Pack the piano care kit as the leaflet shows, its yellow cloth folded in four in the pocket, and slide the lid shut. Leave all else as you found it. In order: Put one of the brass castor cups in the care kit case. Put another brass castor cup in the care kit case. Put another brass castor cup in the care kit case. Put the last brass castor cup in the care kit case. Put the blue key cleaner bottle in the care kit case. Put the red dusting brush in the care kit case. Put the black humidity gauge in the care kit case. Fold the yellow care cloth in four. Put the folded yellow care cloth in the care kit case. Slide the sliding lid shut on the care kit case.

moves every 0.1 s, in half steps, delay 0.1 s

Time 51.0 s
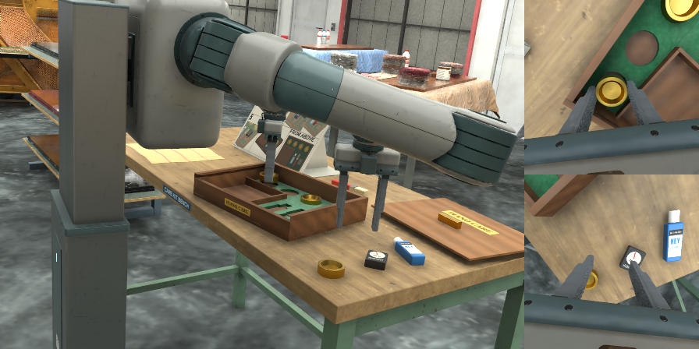C517 R562614542500600500600500495065e583547460 L517625655500600500495500400056e455557713

L500512500
L498510500
L498508500
hold
hold
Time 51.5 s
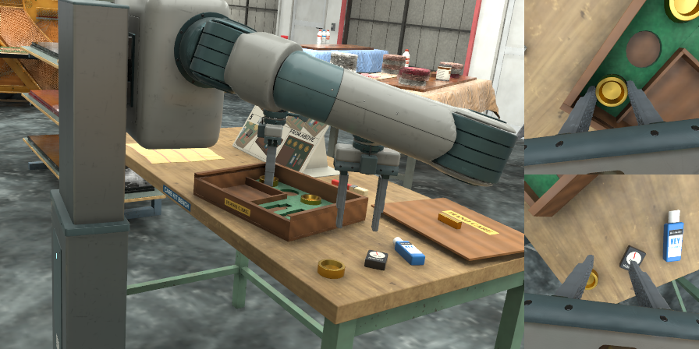C517 R562614542500600500600500495065e583547460 L517628655500600500495500400056e455558713

hold
L498498498500500500507
hold
hold
hold
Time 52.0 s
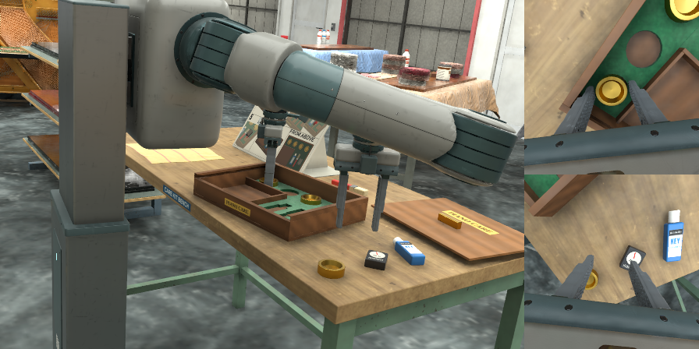C517 R562614542500600500600500495065e583547460 L517628655500600500495500400063e455558713

L498484500
L498468500
L498448500
L500436498
L504424496
L511420495500498500500
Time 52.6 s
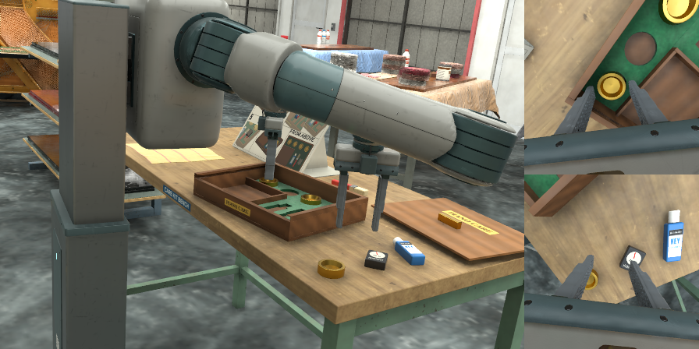C517 R562614542500600500600500495065e583547460 L517621655500600500495500400063e455555713

L533436491500486500500
L555458487500474500500
L574480481500466502500
L584492478500462500500
L590496478502462500500e587508468
